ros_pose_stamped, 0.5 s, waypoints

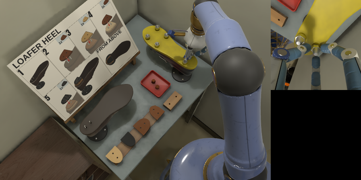R 427 -273 163, 0 1 -100, 11 -99 -1, 23, tips 0 -20 147, 16 10 146, -17 10 146. Base. Camera 206 227 1008, 30 -26 -92, -74 -68 -5
pose: {position: {x: 0.4271, y: -0.2727, z: 0.1625}, orientation: {x: -0.998, y: -0.057, z: 0.001, w: 0.003}}
gripper: {position: 0.0226}
thumb: {thumb_x: 0.0000, thumb_y: -0.0196, thumb_z: 0.1471}
index: {index_x: 0.0162, index_y: 0.0098, index_z: 0.1464}
middle: {middle_x: -0.0167, middle_y: 0.0100, middle_z: 0.1464}
base: {forward: 0.0000, left: 0.0000, turn_left: 0.000}

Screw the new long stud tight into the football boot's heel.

pose: {position: {x: 0.4272, y: -0.2726, z: 0.1629}, orientation: {x: -0.821, y: -0.571, z: -0.001, w: 0.003}}
thumb: {thumb_x: 0.0000, thumb_y: -0.0189, thumb_z: 0.1467}
index: {index_x: 0.0165, index_y: 0.0100, index_z: 0.1466}
middle: {middle_x: -0.0167, middle_y: 0.0101, middle_z: 0.1464}
